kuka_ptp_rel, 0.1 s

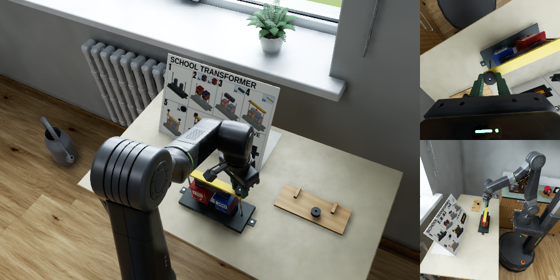R joints -15 26 95 0 60 -149, 488 45 166, -1 0 -100, 28 96 0, 27. Torso joints 405. Base. Camera 11 -308 1110, 47 43 -77, 58 -81 -10

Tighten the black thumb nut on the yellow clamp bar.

PTP_REL {A1 0.00, A2 0.04, A3 -0.13, A4 0.00, A5 0.11, A6 0.74}
GRIP(0.0)
